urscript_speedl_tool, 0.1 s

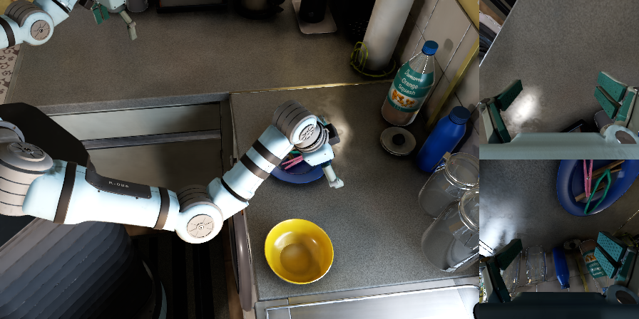R 210 748 528, 47 84 26, -21 -18 96, 120. L -348 771 999, 0 100 0, -78 0 62, 120. Camera 891, 1 82 57, 100 -1 0

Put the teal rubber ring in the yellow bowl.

speedl(in_tool([0.092, 0.172, 0.087, 0.21, -0.01, 0.10]), a=5) # right
rq_move(0) # right
speedl(in_tool([0.000, 0.000, 0.000, 0.00, 0.00, 0.00]), a=5) # left
rq_move(0) # left
